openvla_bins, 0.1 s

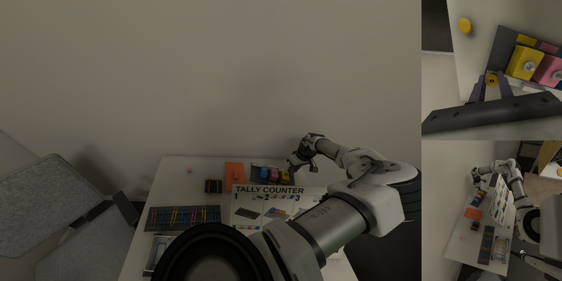R 442 161 759, 0 71 70, -97 18 -18, 27. Base. Camera 692, 0 -71 -71

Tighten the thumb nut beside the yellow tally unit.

128 128 128 128 130 130 51 128 128 128
